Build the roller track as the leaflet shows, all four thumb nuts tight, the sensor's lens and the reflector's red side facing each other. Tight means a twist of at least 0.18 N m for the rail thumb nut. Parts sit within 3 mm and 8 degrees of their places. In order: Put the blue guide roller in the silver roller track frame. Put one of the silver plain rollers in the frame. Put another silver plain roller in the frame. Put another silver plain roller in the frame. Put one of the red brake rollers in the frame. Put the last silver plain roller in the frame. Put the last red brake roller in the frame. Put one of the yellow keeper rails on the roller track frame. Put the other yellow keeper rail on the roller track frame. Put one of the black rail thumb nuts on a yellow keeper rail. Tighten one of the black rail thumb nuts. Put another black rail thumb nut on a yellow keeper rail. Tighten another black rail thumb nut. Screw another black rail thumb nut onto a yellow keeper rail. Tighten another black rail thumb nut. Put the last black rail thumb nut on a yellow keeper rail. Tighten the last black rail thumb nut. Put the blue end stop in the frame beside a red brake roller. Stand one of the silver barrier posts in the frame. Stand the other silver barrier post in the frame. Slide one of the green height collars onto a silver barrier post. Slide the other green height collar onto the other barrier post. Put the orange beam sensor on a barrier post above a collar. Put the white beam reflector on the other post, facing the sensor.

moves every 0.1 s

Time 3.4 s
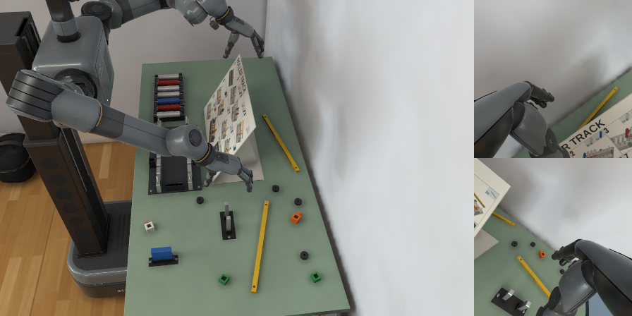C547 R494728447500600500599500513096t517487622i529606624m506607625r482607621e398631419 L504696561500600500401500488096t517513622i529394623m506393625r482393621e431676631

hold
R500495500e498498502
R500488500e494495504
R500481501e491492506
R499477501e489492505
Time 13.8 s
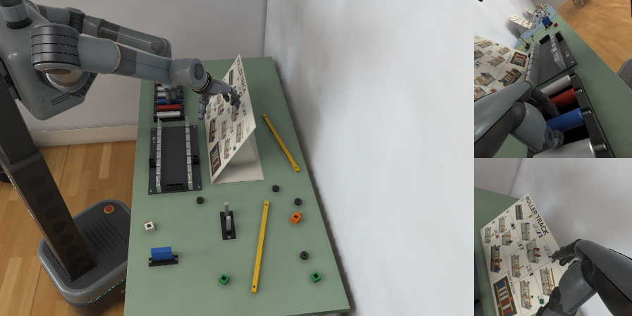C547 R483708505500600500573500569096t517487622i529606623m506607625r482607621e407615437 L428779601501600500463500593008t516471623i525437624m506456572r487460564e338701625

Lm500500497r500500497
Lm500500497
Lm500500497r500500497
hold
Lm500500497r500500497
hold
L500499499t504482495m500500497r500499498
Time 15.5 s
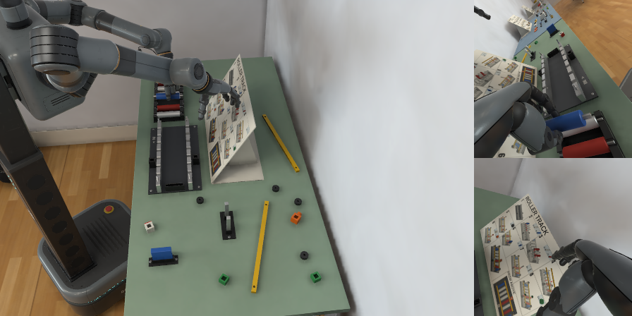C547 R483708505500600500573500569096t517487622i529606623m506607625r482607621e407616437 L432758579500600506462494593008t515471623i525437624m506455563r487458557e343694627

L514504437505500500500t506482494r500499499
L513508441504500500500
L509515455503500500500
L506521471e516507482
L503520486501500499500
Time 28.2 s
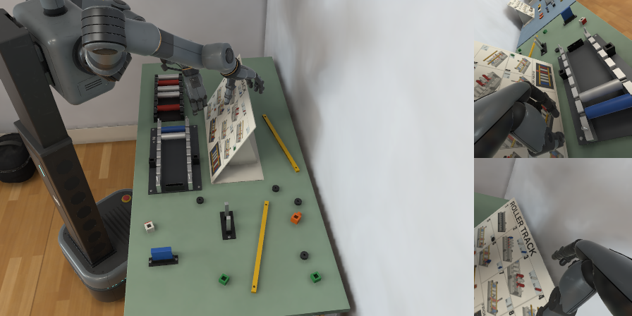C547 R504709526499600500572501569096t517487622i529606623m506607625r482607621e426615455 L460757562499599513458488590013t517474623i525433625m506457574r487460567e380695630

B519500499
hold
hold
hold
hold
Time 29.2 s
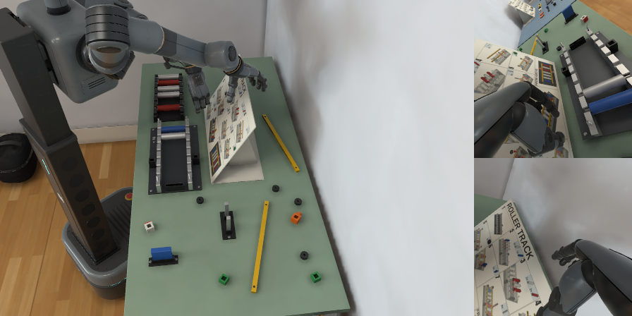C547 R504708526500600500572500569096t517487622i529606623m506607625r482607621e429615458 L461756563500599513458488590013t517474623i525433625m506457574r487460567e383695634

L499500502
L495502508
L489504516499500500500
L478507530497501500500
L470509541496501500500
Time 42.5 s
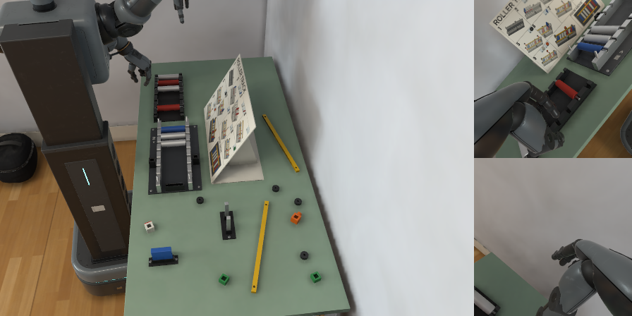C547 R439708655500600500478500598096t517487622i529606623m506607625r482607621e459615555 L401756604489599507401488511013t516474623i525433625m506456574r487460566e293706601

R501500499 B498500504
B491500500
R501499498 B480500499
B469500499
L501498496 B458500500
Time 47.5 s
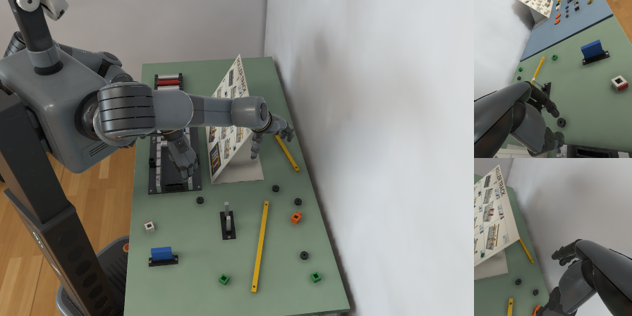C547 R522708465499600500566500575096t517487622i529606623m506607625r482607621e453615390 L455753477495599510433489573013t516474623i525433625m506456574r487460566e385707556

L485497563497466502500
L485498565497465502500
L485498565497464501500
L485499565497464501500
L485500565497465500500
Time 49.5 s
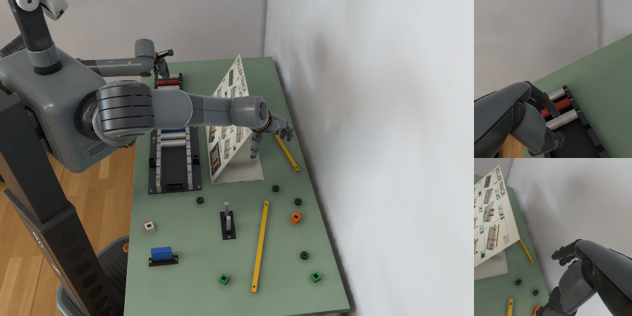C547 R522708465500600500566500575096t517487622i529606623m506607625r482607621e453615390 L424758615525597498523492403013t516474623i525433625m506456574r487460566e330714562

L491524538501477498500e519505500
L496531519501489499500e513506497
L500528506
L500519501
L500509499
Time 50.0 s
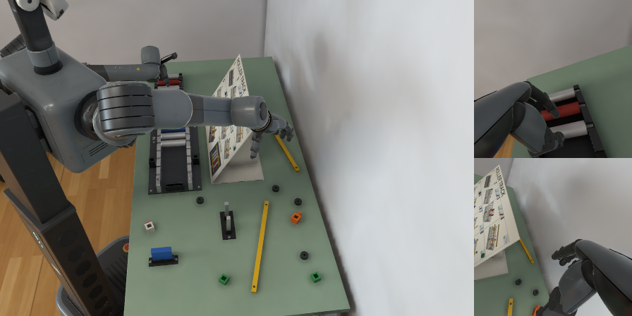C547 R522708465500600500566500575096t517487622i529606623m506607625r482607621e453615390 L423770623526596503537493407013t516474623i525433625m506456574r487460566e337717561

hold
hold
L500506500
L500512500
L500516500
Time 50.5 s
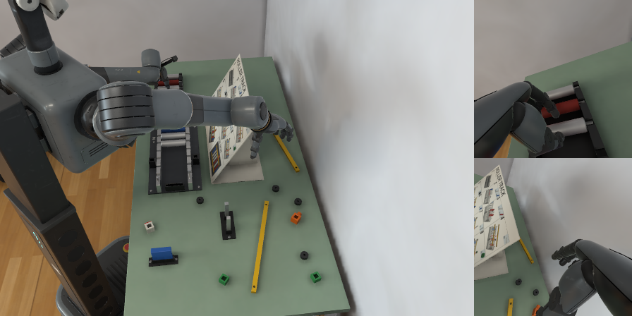C547 R522708465500600500566500575096t517487622i529606623m506607625r482607621e453615390 L423774623526596503537493407013t516474623i525433625m506456574r487460566e337717560

L500517500
L500514500
L500509500
L500504500
hold
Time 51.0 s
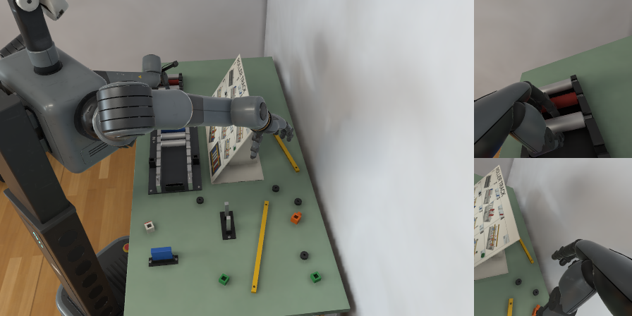C547 R522708465500600500566500575096t517487622i529606623m506607625r482607621e453615390 L423779623526596503537493407012t516474623i525434625m506456574r487460566e338719559

Lt500501501
Lt501499501i500501501
Lt501496500i500503500
Lt500494500i500498500
Lt500498500i500502500
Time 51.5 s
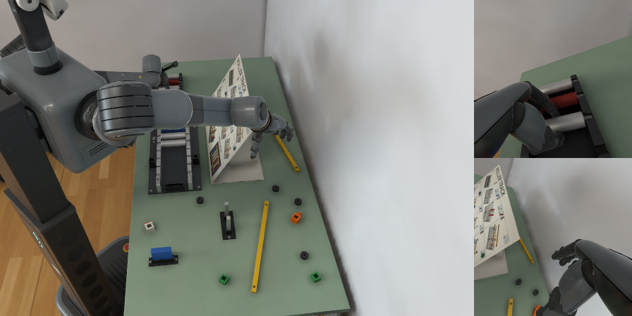C547 R522708465500600500566500575096t517487622i529606623m506607625r482607621e453615390 L423779623526596503537493407010t517473624i525436625m506456574r487460566e338719559

L500500500t501491498i500508498m500500499r500500499
Lt502485495i499516495m500500497r500500497
Lt502480493i498520492
Lt502481494m500500497r500500497
Lt503480494m500500497r500500497
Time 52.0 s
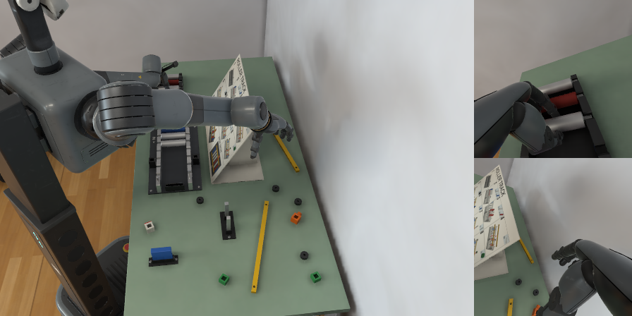C547 R522708465500600500566500575096t517487622i529606623m506607625r482607621e453615390 L423779623526596503537493407008t516471623i525437624m506456571r487460563e338719559

Lm500500497
Lm500500497r500500497
L500498500
L500489500m500500497r500500497
L500477499500501500500
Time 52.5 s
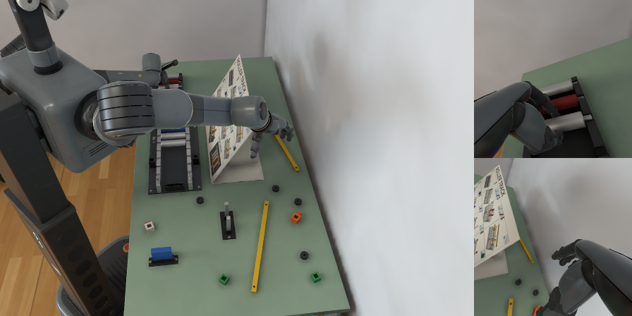C547 R522708465500600500566501575096t517487622i529606623m506607625r482607621e453615390 L423776623526596503537493407008t515471623i525437624m506456567r487460559e338719559

L501465493500506500500e487490508
L503459486500513500500m500500497r500499499e480487509
L505468475499524500500e474487505
L507481465498534501500e471486503
L509489459498538501500t506481494m500499499r500499499e472484503
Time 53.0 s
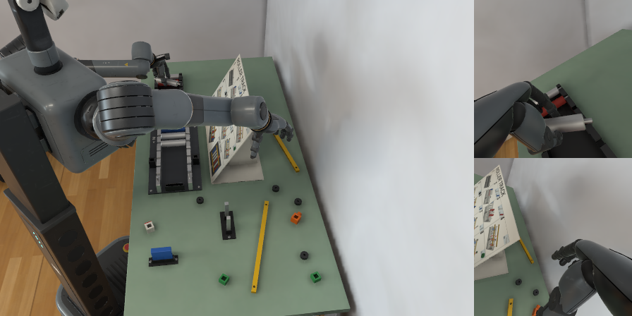C547 R522708465500600500566500576096t517487622i529606623m506607625r482607621e453615390 L425761610524597492497492400008t514471623i525437624m506456563r487459558e327713562

L510491458498539500500e476482504
L511492458498540500500e481481506
L511494457498540501500e487481508
L511497457498540501500e494482510
L511498457498540501500e500483511
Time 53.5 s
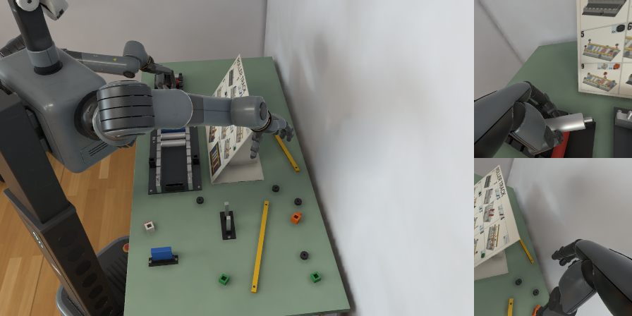C547 R522708465500600500566500575096t517487622i529606623m506607625r482607621e453615390 L430758586510597476431489428008t515471623i525437624m506455563r487458557e318703565

L511499457499539501500e506484512
L511500457499539501500e511486513
L511500457499540502500e517490513
L511499456499540502500
L511499455499539502500
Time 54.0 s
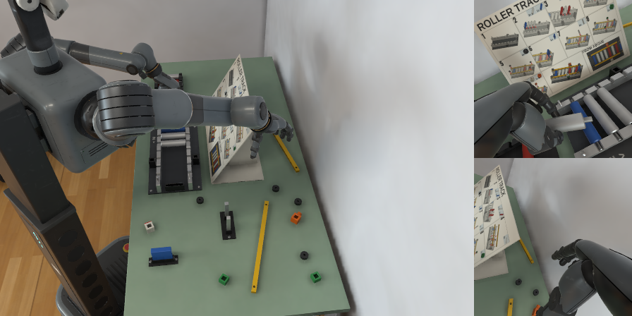C547 R522708465500600500566500575096t517487622i529606623m506607625r482607621e453615390 L435758563488597477401486493008t515471623i525437624m506455563r487458557e326697572

L511500455500539502500
L511501454500540502500
L511502454500540502500
L511503455501539501500
L511504455501539501500
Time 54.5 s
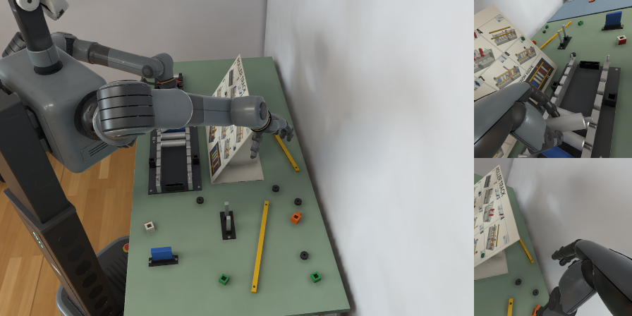C547 R522708465500600500566500575096t517487622i529606623m506607625r482607621e453615390 L440759539474596494423483561008t515471623i525437624m506455563r487458557e345699575

L510504455501538501500
L508506457501536501500t506480494i498519493r500499500
L506512468501528501500
L504517479501518500500
L502517490500508500500
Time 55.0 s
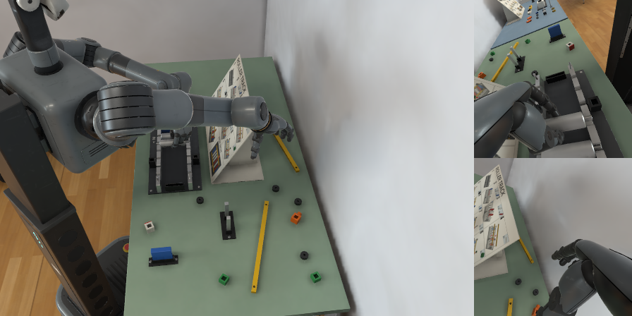C547 R522708465500600500566500575096t517487622i529606623m506607625r482607621e453615390 L443764523473596510462480590008t516471623i525437625m506455563r486457557e366702570

L500514497
L499508500
L500502500500500499500
hold
L500499500
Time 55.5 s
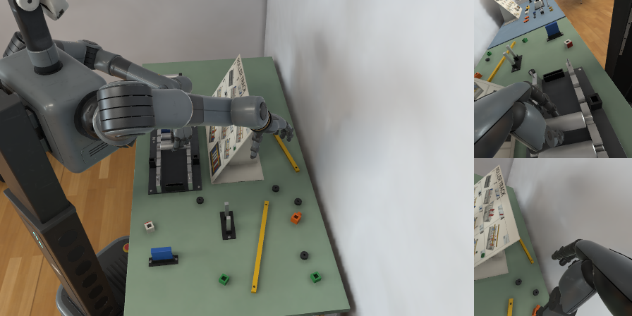C547 R522708465500600500566500575096t517487622i529606623m506607625r482607621e453615390 L443768522474596510463480591008t516471623i525437625m506455563r486457557e367703569

hold
L500501501500499501500
L500502501
L500505501500499500500
L500508500
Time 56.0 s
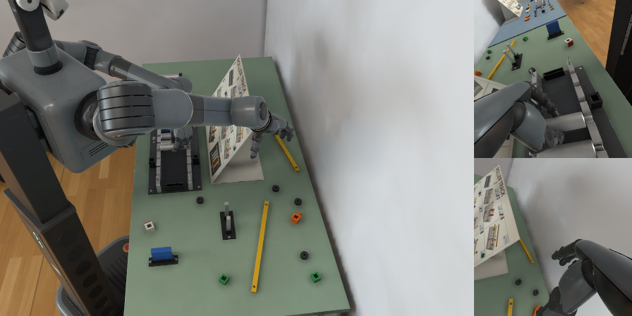C547 R522708465500600500566500575096t517487622i529606623m506607625r482607621e453615390 L443770523473596510462480590008t516471623i525437625m506455563r486457557e367704569

L500510500
L500510500
L500509500
L500508500
hold
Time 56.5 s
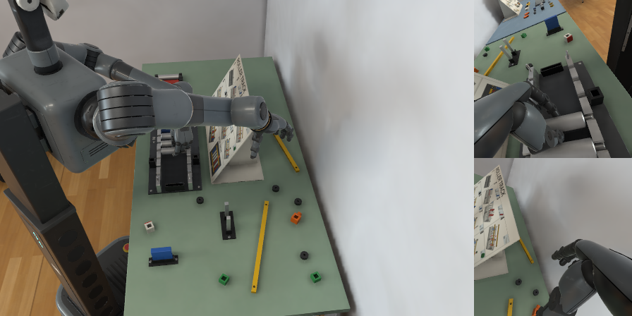C547 R522708465500600500566500575096t517487622i529606623m506607625r482607621e453615390 L443775522473596510462480590008t517471623i525437625m506455563r486457557e367706567

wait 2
Lt504485496i499515495
Lt501495499i499505499
Lt500501500i500499500
Lt500501500i500499500
Lt500502500i500498500
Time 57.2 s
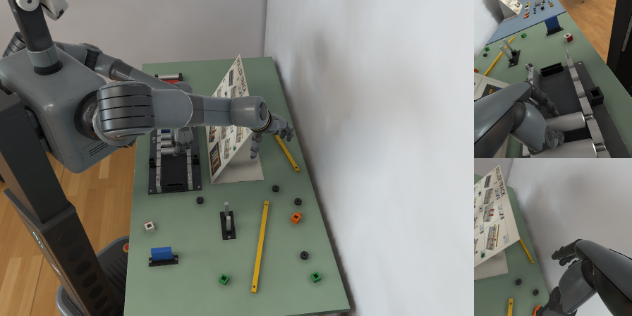C547 R522708465500600500566500575096t517487622i529606623m506607625r482607621e453615390 L443775522473596510462480590011t516473624i525435625m506455563r486457557e367706567

hold
Lt500502500
hold
L500499500t500502500
L500491500t500503500
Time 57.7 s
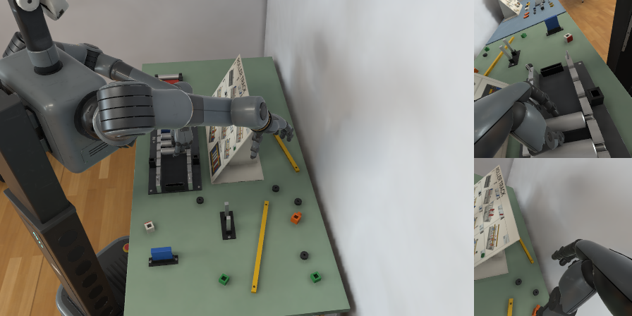C547 R522708465500600500566500575096t517487622i529606623m506607625r482607621e453615390 L443775522473596510462480590012t516473623i525434625m506455563r486457557e367706567

L499481503e498490508
L496475518499500498500m500500501r500500501
L492475536498500496500t501500500i500499500m500501505r500501505
L488483550498501494500m500502507
L486493558498501494500t500499500m500501508r500501505
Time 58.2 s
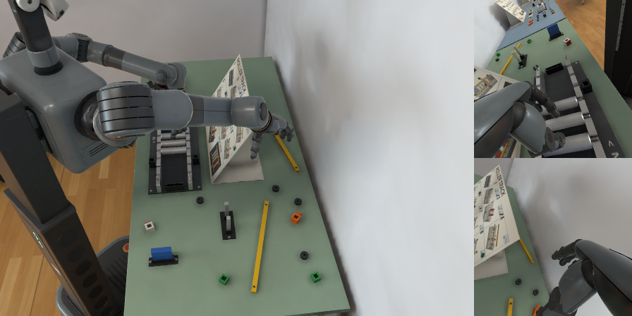C547 R522708465500600500566500575096t517487622i529606623m506607625r482607621e453615390 L440764539480598508462485591014t517475623i525433625m506457568r487458561e359699574

L485498561497501493500t500499500m500500506r500501505
L486499562497501493500m500499505
L486500562497501493500r500501503
L486501561497501493500m500500502r500501502
L486502560498501493500
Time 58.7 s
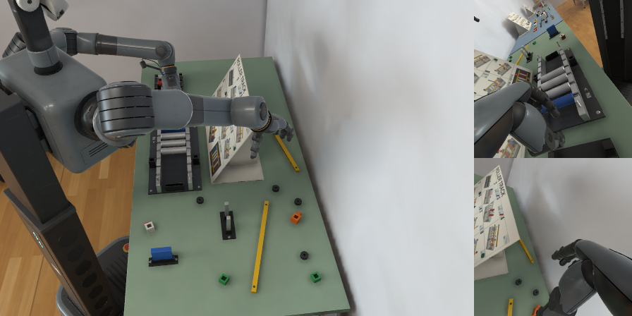C547 R522708465500600500566500576096t517487622i529606623m506607625r482607621e453615390 L433764572494600502462496592014t517475623i525433625m506456575r487460566e347695576

L487504557498501494500e499494502
L489508546498500495500
L493511532499500496500
L496514516
L499512505
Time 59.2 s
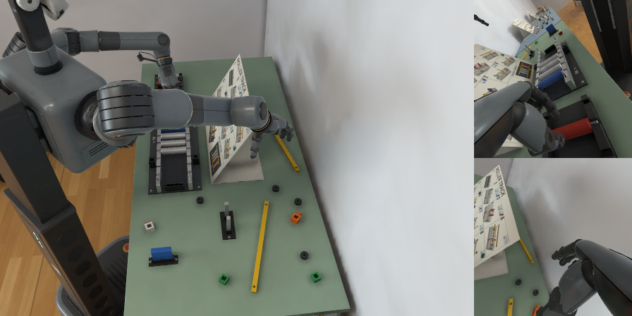C547 R522708465500600500566500575096t517487622i529606623m506607625r482607621e453615390 L429769591501600499462501593013t517475623i525433625m506456575r487460567e348695576

L500507500
hold
hold
L500506500
L500512500
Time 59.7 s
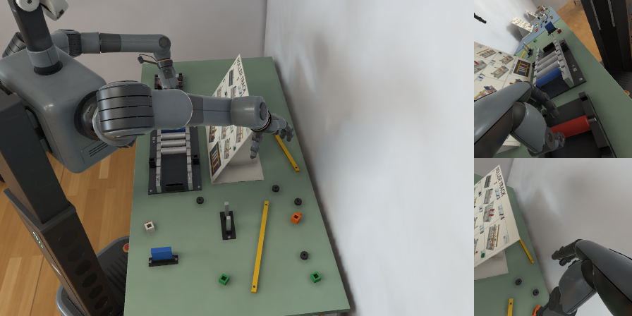C547 R522708465500600500566500575096t517487622i529606623m506607625r482607621e453615390 L429772591501600500462500593013t517475623i525433625m506456575r487460567e349696576

L500516500
L500517500
L500514500
L500509499
L500504500
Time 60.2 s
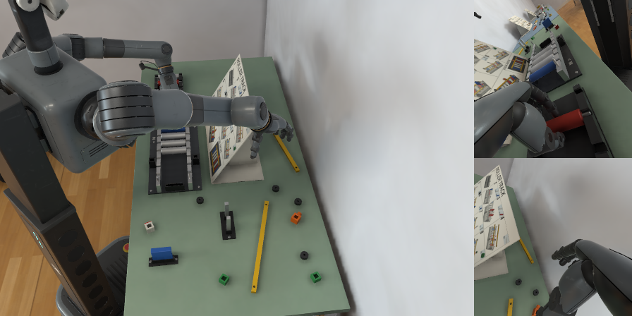C547 R522708465500600500566500575096t517487622i529606623m506607625r482607621e453615390 L429779591500600500462500593013t517475623i525433625m506456575r487460567e352699574

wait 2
Lt500498500i500503500
Lt500496500i500505500
Lt500496500i500505500
Lt500499500i500502500
Lt501493498i500508497m500500499r500500499
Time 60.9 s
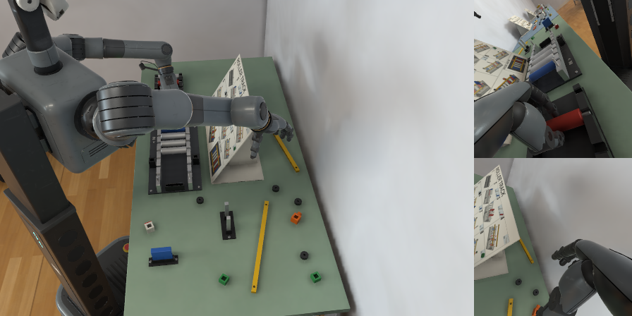C547 R522708465500600500566500575096t517487622i529606623m506607625r482607621e453615390 L429779591501600500462500593011t517473624i525435626m506456575r487460567e352700574

Lt502486496i499515494m500500497r500500497
Lt502481494i498519492
Lm500500497r500500497
Lt502481494m500500497r500500497
Lm500500497r500500497
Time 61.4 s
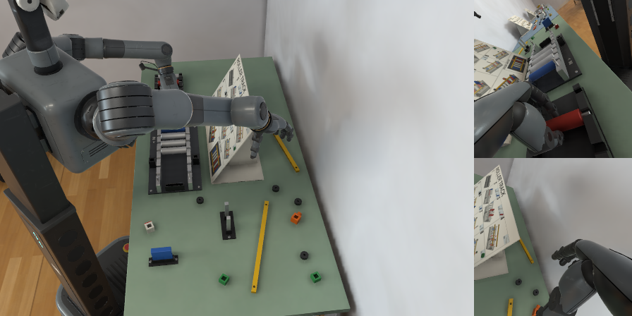C547 R522708465500600500566500575096t517487622i529606623m506607625r482607621e453615390 L429779591501600500462500593008t516472623i525437624m506456571r487460563e352700574

Lm500500497r500500497
L500498500
L500489500t503482495m500500497r500499497
L500477498
L502463490501501500500e484484508
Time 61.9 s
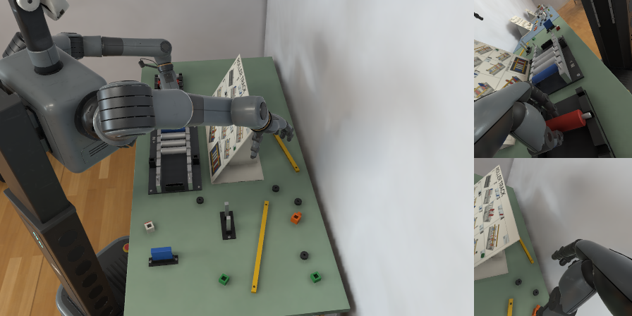C547 R522708465500600500566501575096t517487622i529606623m506607625r482607621e453615390 L429776591501600500462500593008t515471623i525437624m506456567r487459559e350698575

L504455478t504482495m500500497r500499498e480481508
L507463461502500500500e481487505
L510477446503500500500e486494502
L512488438503500501500
L513493437502500501500
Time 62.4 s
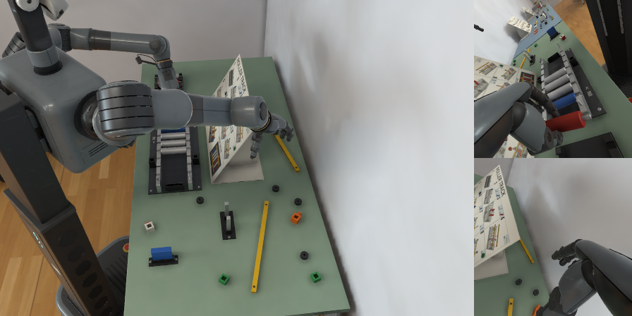C547 R522708465500600500566501575096t517487622i529606623m506607625r482607621e453615390 L433758568500600505463495593008t515471623i525437624m506456564r487458557e342692577

L513497436502500500500
L512500436503500500500t506482495m500499500r500499500
L512501436503500500500
L513502437503500500500
L513505437503500500500
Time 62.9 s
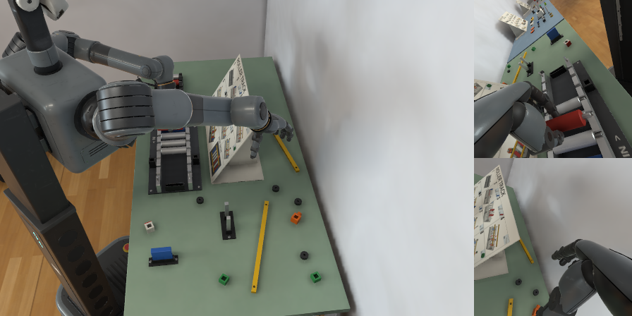C547 R522708465500600500566500575096t517487622i529606623m506607625r482607621e453615390 L439758537500599510462491592009t516472623i525437624m506455564r486457556e349699575

L511508441502500500500
L508514454502500500500
L505520470
L503519486
L500514496
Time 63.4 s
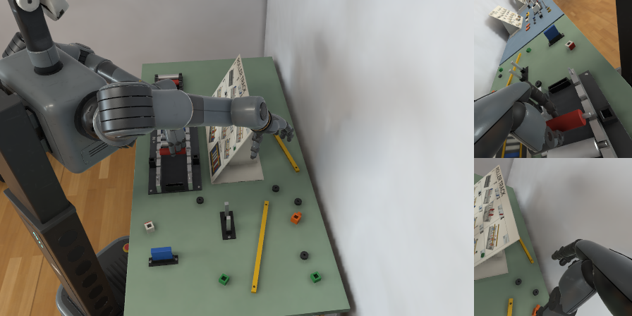C547 R522708465500600500566500575096t517487622i529606623m506607625r482607621e453615390 L444766512499599514462487592009t516472623i525437624m506455564r486457557e359707569

L499508500
hold
hold
hold
L501500500500499500500
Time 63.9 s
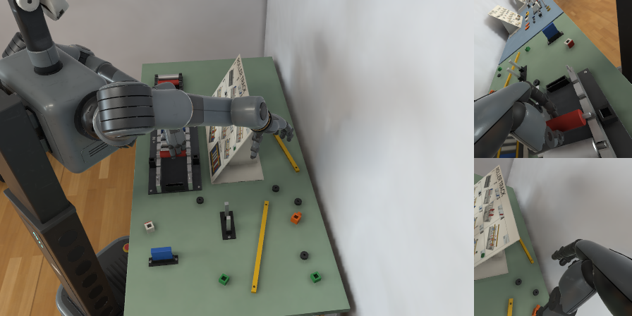C547 R522708465500600500566500575096t517487622i529606623m506607625r482607621e453615390 L444768512500599514462487592009t516472623i525437624m506455564r486457557e358708568

L501502500500497499500
L500505500
L499508500
L499510500
L500511500
